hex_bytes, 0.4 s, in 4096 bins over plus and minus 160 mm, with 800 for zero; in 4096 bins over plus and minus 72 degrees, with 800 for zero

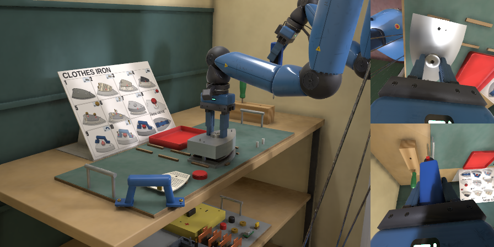R 340 138 1528, -45 86 22, -44 0 -90, 46. L 99 336 1164, 0 100 0, -81 0 59, 37. Base. Camera 427, 0 26 97, 100 -1 0

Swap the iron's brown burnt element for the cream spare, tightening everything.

8008008008008008009D980580A7DB800800800FFF800800800
